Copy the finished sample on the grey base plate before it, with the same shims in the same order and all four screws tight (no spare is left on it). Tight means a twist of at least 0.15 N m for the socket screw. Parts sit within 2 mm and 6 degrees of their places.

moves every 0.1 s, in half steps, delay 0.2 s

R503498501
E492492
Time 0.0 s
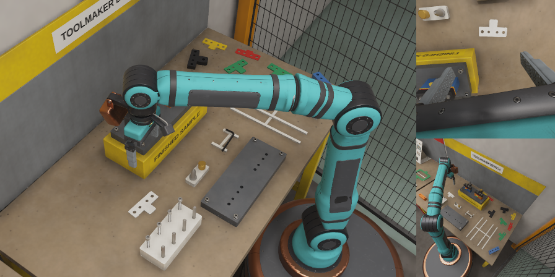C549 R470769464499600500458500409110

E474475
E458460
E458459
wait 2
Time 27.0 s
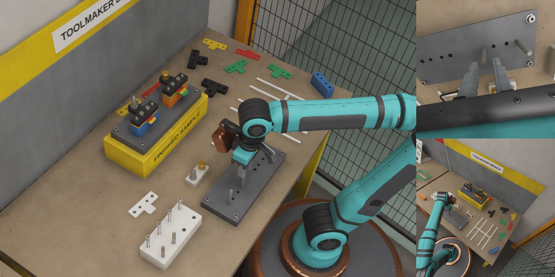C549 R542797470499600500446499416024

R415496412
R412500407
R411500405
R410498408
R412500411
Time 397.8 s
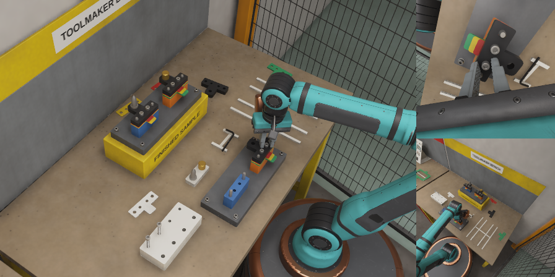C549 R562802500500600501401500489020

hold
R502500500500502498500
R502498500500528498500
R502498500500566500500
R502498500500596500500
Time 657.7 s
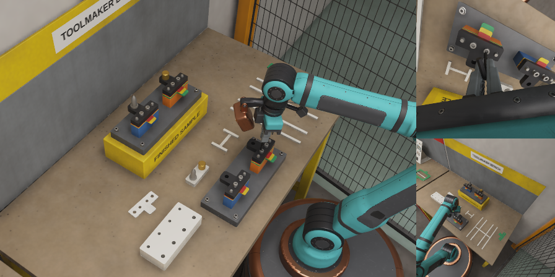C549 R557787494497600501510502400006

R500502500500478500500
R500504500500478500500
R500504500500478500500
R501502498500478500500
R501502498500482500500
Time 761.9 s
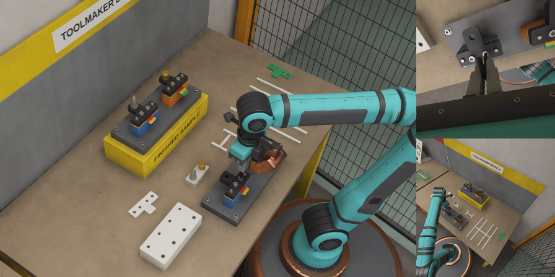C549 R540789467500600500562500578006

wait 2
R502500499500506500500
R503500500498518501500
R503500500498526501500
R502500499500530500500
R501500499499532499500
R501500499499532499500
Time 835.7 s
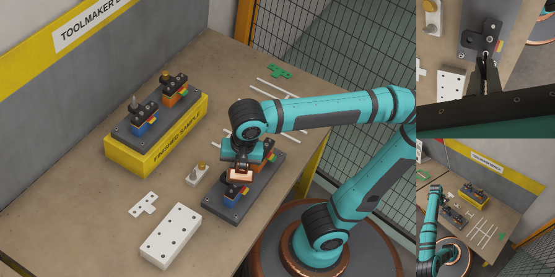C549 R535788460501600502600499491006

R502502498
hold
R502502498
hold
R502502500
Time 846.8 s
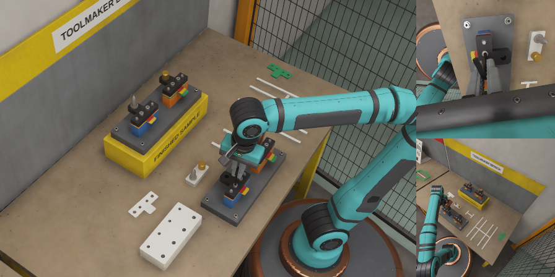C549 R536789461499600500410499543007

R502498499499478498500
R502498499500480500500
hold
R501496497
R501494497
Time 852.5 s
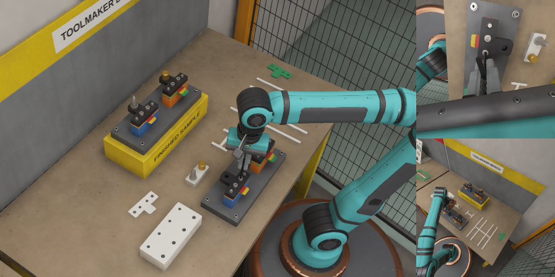C549 R540788467499600497402499520006

hold
R500500500
hold
R502502500
R502500500
hold
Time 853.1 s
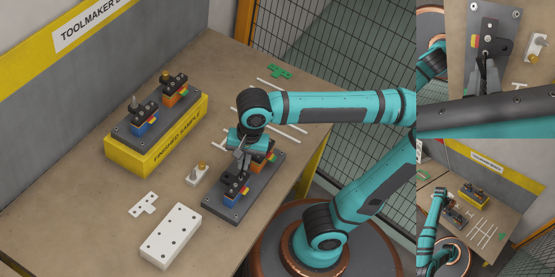C549 R540788467499600497402500520006

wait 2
R502500500
R500502500502500500500
R500504500
R502504498504500499500
R502502498
R500500498504500499500
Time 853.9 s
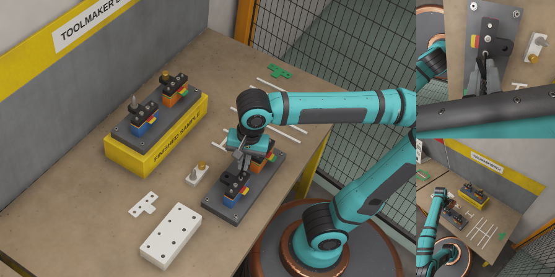C549 R540789467499600498402500520006

R500502498
R500502498502500500500
hold
hold
hold
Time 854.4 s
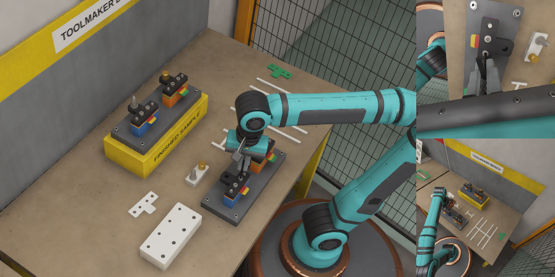C549 R540789467500600500402500520006

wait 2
R502500500500506502500
R502500500500510502500
R500502500500514500500
R500502500500516500500
R501502498500518500500
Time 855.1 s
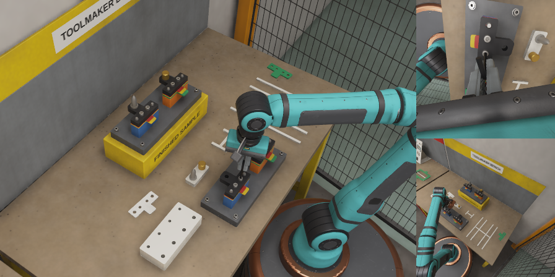C549 R540789467499600501403499524006

R501502498500518500500
R501500498500514500500
R502500499500510500500
R502500499500508500500
R502500499499508498500
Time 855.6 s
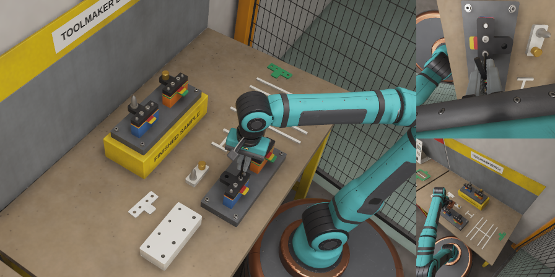C549 R540789467499600501406499534006

hold
R501500497501508497500
R502498499500500500500
hold
hold
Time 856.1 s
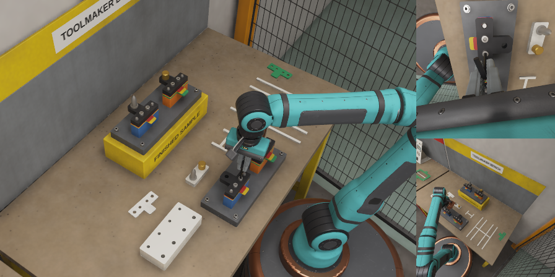C549 R540789467499600501407499538006

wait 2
R502498499500504500500
R502500499500506500500
R502498499500510500500
R500498500499510498500
hold
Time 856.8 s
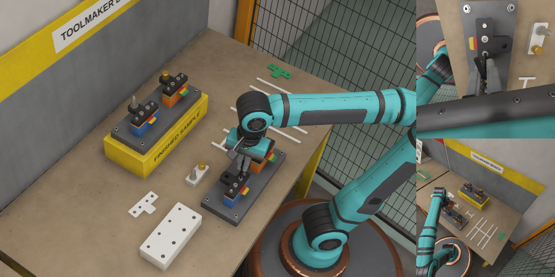C549 R540789467499600500407499537006

hold
hold
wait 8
R502498499500498500500
R502498499500492500500
R502498499500484500500
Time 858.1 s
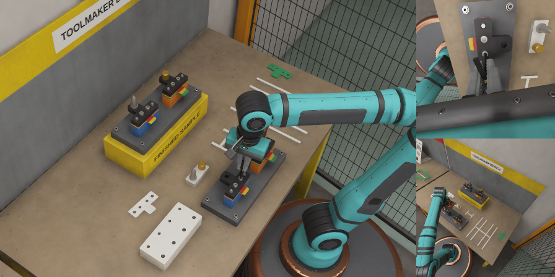C549 R540789467499600500409499541006

R502498499500480500500
R502498499500482500500
hold
hold
R500494500
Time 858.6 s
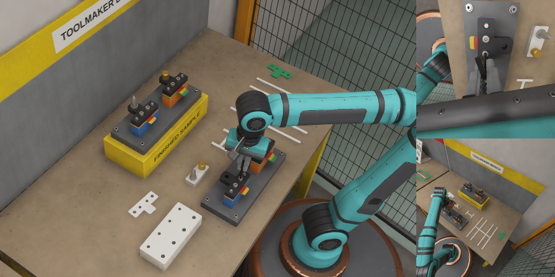C549 R540789467500600500405500530006

R500492500
R500490500
R502488499
R502488499501498502500
R502488499
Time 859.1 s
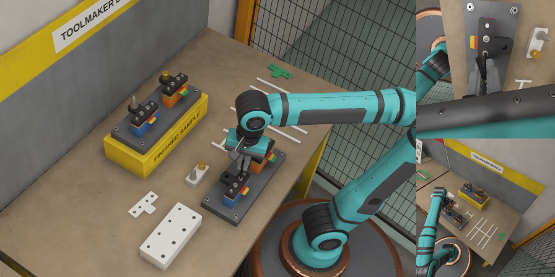C549 R540788467500600500404500529006

R502488499
R501492498
R501492498
hold
R502496499
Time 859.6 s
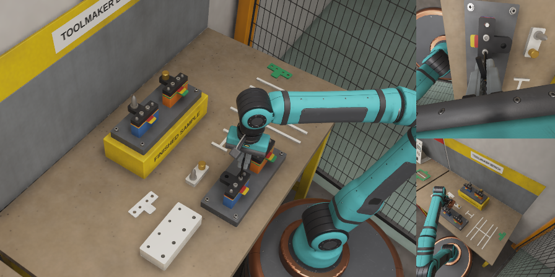C549 R540786467499600500404499528006

hold
hold
R494498493500502500500
R485498484502506499500
R471496473502510499500
R460494466500512500500
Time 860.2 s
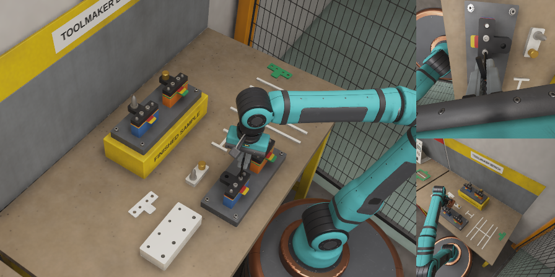C549 R539786466499600500404499529006

R449494458500514500500
R443496450500518500500
R440500448500518500500
R438506447500518500500
R438516449500518500500
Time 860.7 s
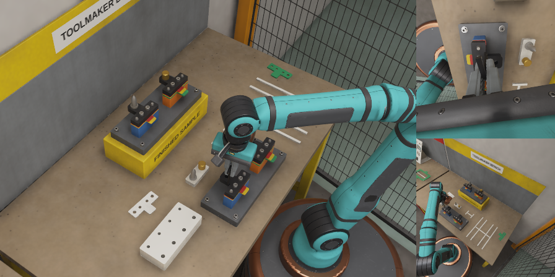C549 R529785458500600501408499539006

R439524449500516500500
R439534450500516500500
R438538452500514500500
R446540457500512500500
R458540465500510500500
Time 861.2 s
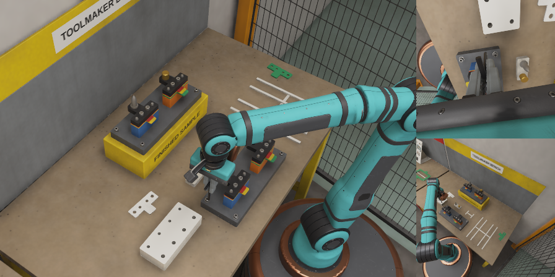C549 R514790446501600502414500551006

R475540478
R486538490
R496528498
R501516502
hold
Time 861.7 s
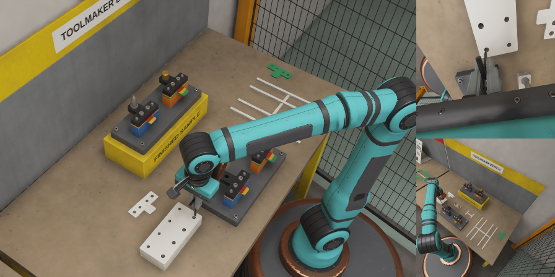C549 R507799440501600502417500555006

R503502501
hold
hold
hold
hold
hold
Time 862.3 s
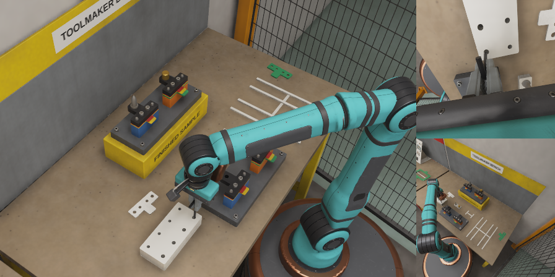C549 R507801441501600502417500555006

R504496502
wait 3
R501498502
R497500499
R494504499
R496504498
R500504500
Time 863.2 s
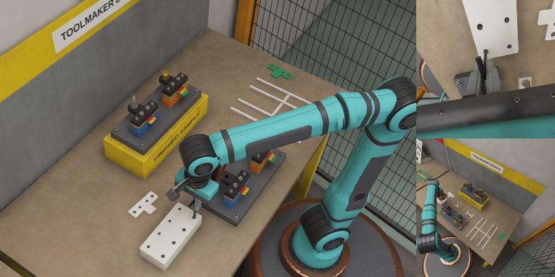C549 R506801441501600502417500555006

R503504501
R501506502
R501506502
R501506502
R503508501
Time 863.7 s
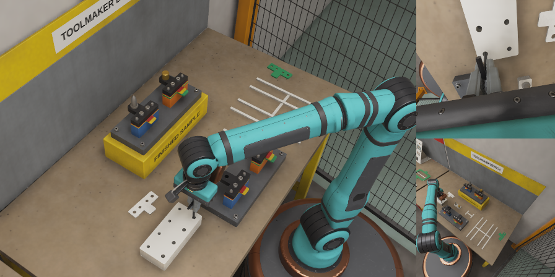C549 R506803441501600502417500555006

R501508502
R501510502
R501510502
R501512502
R501512502
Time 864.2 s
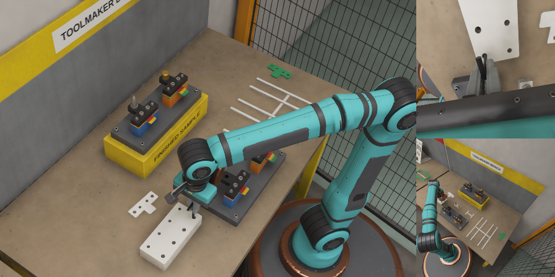C549 R505805441501600502417500555006

R503512501
R503512501
R503510501
R503508501
R503506501
